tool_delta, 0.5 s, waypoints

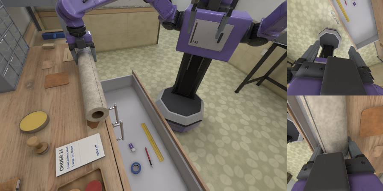R -258 341 547, 0 100 0, -92 0 -40, 71. L 234 170 508, 0 100 0, -93 0 37, 94. Camera 899, 4 72 69, 100 -5 0

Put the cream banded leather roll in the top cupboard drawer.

R521357490500499503490 L499498499500500500500
